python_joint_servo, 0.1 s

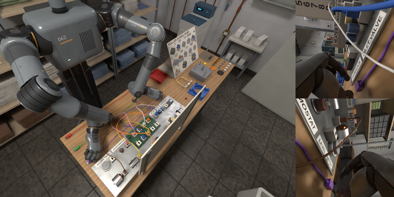R joints 88 31 -135 98 -137 88 -68, 468 -293 46, 2 -73 -69, 96 -18 22, 10, tips 17 28 124, 25 65 125, 6 44 75, -13 40 67. L joints 82 39 -126 100 -146 92 -75, 467 302 44, 1 73 -69, -96 -19 -22, 10, tips 17 -27 123, 25 -65 124, 6 -43 75, -13 -40 67. Torso joints 799. Base. Camera 791 -278 858, -36 49 -79, 75 66 8
right.servo_j([1.544, 0.540, -2.351, 1.716, -2.396, 1.529, -1.194])
right.gripper.move(0.010)
right.move_thumb(0.017, 0.028, 0.124)
right.move_index(0.025, 0.065, 0.125)
right.move_middle(0.006, 0.044, 0.075)
right.move_ring(-0.013, 0.040, 0.067)
left.servo_j([1.423, 0.688, -2.194, 1.740, -2.543, 1.614, -1.310])
left.gripper.move(0.010)
left.move_thumb(0.017, -0.027, 0.123)
left.move_index(0.025, -0.065, 0.124)
left.move_middle(0.006, -0.043, 0.075)
left.move_ring(-0.013, -0.040, 0.067)
torso.move(0.799)
base.move(0.000, 0.000, 0.000)

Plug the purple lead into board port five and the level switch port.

right.servo_j([1.468, 0.442, -2.353, 1.590, -2.373, 1.595, -1.240])
right.move_index(0.025, 0.066, 0.124)
right.move_middle(0.006, 0.044, 0.074)
left.servo_j([1.356, 0.583, -2.206, 1.621, -2.545, 1.678, -1.334])
left.move_ring(-0.013, -0.040, 0.066)
